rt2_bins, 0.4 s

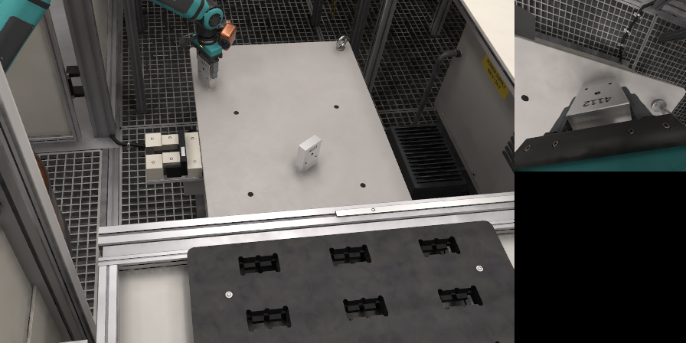R 813 430 510, 0 0 -100, -50 87 0, 72. Camera 684 -1109 1795, 14 63 -76, 99 -15 6

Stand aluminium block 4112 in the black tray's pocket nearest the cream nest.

0 128 127 142 128 128 128 111
